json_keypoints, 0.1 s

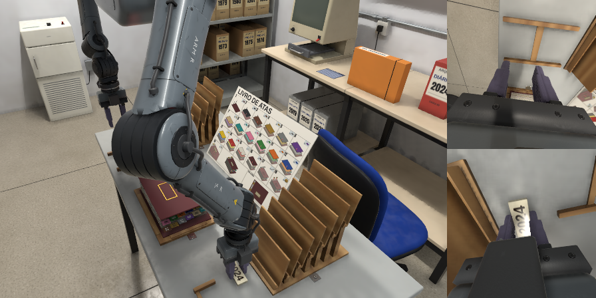R 59 -345 18, -1 -1 -100, -100 5 1, 29. L -60 333 163, 0 -15 -99, 100 0 0, 41. Base. Camera -231 -797 773, 40 72 -57, 88 -48 0
{"right": {"points": [60.0, -344.1, 137.6, 82.9, -346.2, 17.3, 34.3, -343.9, 17.9]}, "left": {"points": [-59.7, 350.5, 281.7, -29.3, 333.0, 162.9, -90.5, 333.2, 163.0]}, "base": [0.0, 0.0, 0.000]}

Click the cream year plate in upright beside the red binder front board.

{"right": {"points": [59.3, -341.4, 149.6, 67.8, -342.8, 29.5, 47.8, -341.9, 29.7]}, "base": [0.0, 0.1, 0.000]}
